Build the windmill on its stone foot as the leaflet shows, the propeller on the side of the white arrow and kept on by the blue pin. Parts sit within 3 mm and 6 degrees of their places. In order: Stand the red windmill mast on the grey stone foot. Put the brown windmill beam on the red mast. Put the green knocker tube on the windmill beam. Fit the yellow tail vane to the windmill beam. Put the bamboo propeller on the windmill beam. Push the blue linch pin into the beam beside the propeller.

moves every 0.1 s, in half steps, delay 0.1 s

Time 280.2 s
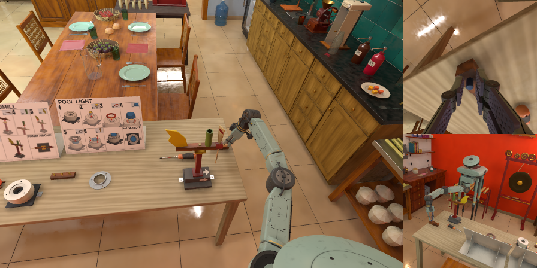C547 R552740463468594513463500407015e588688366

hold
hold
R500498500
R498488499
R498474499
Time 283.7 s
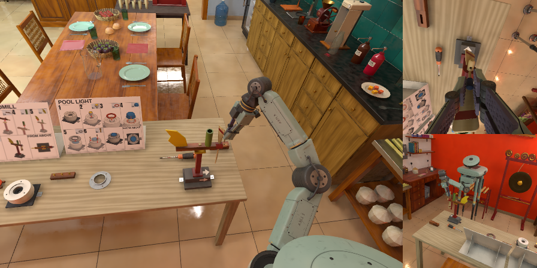C547 R538672412468594490531500405011e601656351

R500514500
R500514500
R500514500
R499510502
hold
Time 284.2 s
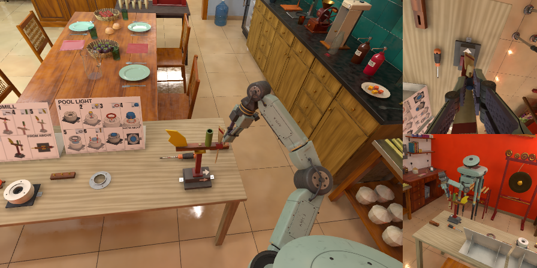C547 R538676412468594490531500405011e603658351

R500500500
hold
R500502500
R501516503
R501526503
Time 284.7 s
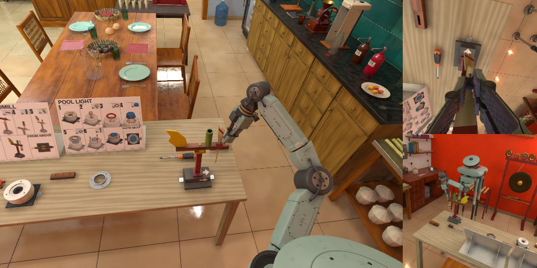C547 R538677412468594490531501405011e603659351

R501522503
hold
hold
hold
hold
R500498500
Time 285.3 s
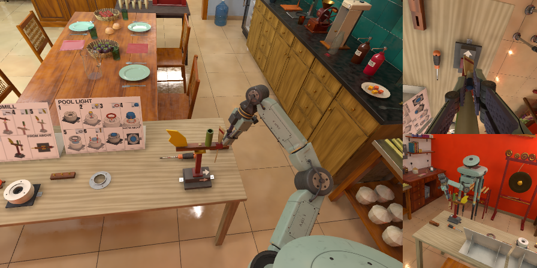C547 R538680412467594490531500405011e604661351

R501498498498500499516
hold
R500500500
hold
hold
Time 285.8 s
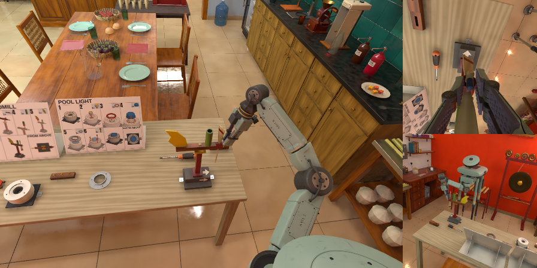C547 R538680412468594489531500405022e604660351

hold
R500496500
R506482501
R512468504
R521460507
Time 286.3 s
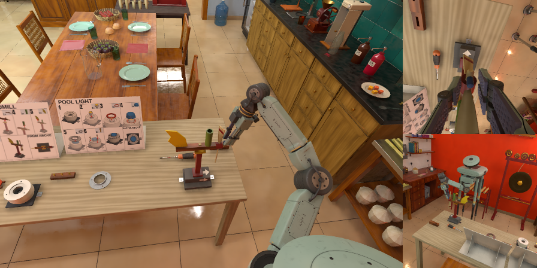C547 R540676413468594489531500405027e603658351

R532464512500498500533
R557480521
R577496525
R575504524
R558504519
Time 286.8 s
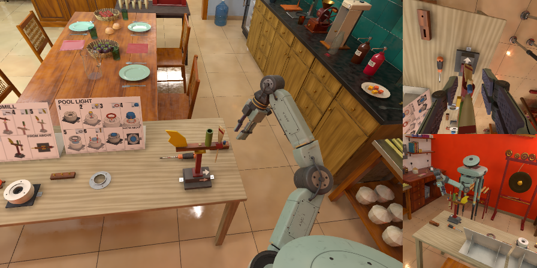C547 R555672418467594489532500405048e603657350

R530504512
R510502503
hold
hold
hold
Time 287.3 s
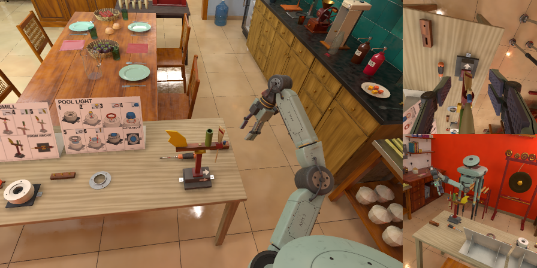C547 R559672419468594489532500405060e603657350

hold
hold
hold
hold
hold
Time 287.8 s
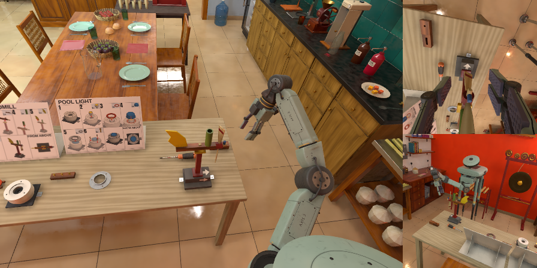C547 R559672419468594489532500405060e603657350

done
